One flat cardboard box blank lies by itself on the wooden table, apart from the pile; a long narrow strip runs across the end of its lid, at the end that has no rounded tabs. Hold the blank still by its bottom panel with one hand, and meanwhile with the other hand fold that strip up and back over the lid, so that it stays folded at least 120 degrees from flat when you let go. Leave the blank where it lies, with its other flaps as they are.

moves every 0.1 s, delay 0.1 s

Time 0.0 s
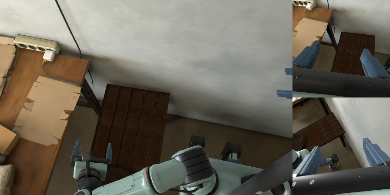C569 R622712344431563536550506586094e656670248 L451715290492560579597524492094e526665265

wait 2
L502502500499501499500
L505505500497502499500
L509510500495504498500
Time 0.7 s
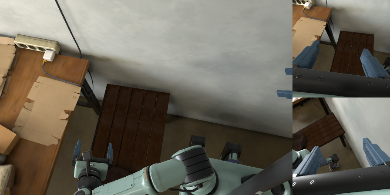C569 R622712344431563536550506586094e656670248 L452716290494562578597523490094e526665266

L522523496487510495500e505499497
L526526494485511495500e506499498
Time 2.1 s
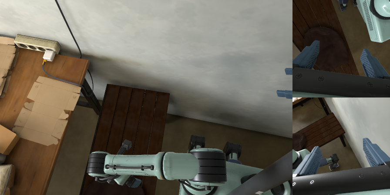C569 R622712344431563536550506586094e656670248 L479741265526596489567474431094e535664265

L438489482472580503500e496500513
L430483496470584498500e495500513
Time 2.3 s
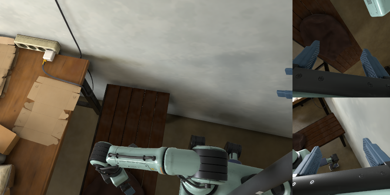C569 R622712344431563536550506586094e656670248 L473740259514593468543465417094e536664267

L427477510467586494500e495500514
L426474525464586491500e495500513
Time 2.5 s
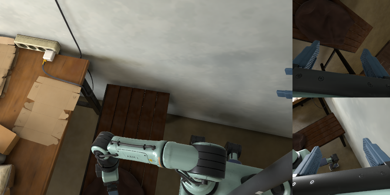C569 R622712344431563536550506586094e656670248 L463738257495587451505452413094e535664269

L428472539460584489500e496500513
L433472553456582488500e496500513
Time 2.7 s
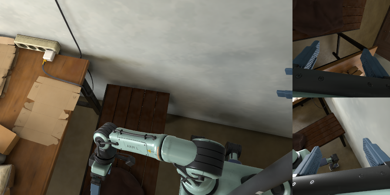C569 R622712344431563536550506586094e656670248 L452734259474578443466437430094e534664271

L440473565453579488500e497501512
L449475575451575489500e497501512
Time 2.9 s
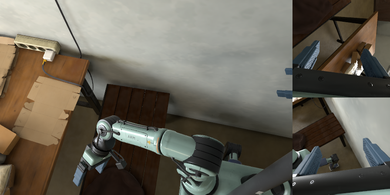C569 R622712344431563536550506586094e656670248 L441730266453567443439429466094e533664273

L459479583449571490500e497501511
L470483587449567492500e497501510
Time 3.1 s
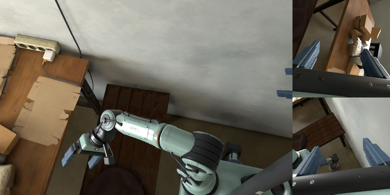C569 R622712344431563536550506586094e656670248 L432726277434557451430430513094e533664275

L480488590449563494500e497501509
L489493588450559496500e498501509
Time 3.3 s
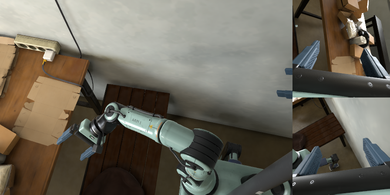C569 R622712344431563536550506586094e656670248 L427723290421548463440442555094e532664276

L497497585453554499500e498501508
L504500580456550501500e498501508
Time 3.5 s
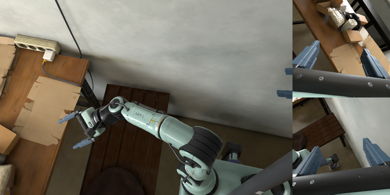C569 R622712344431563536550506586094e656670248 L425721304412542478461462584094e532665278

L510503574459545502500e498501507
L513505566463540503500e498501506
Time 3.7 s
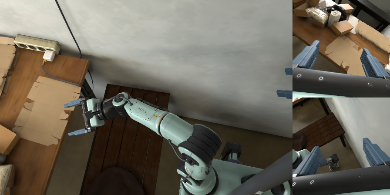C569 R622712344431563536550506586094e656670248 L425721317408539494487485598094e532665279

L515506557467535504500e498501505
L515506548473530504500e499500504
